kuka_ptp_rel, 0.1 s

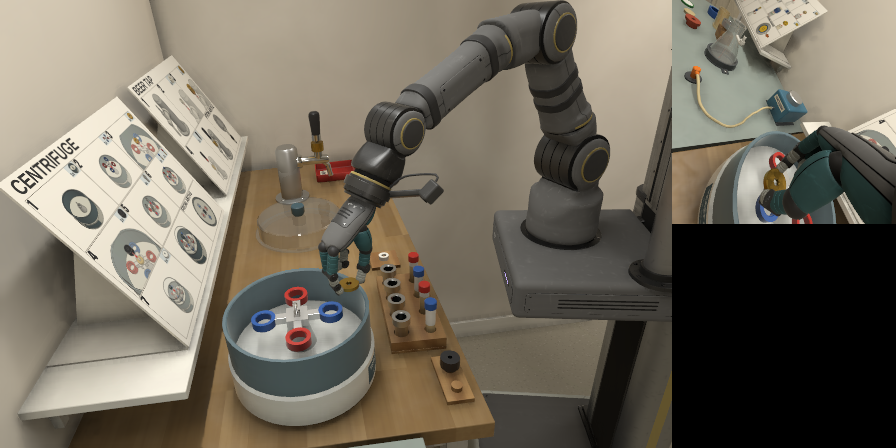R joints -34 20 11 91 -4 33 0, 437 371 181, 0 0 -100, 71 71 0, 14, tips 13 19 104, 13 55 106, 6 37 57. Torso joints 530. Base. Camera 339 905 563, 17 -87 -47, -99 -15 -9

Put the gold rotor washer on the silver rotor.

PTP_REL {A1 0.86, A2 1.60, A3 0.15, A4 -1.97, A5 0.44, A6 0.42, A7 -1.25}
GRIP(0.4)
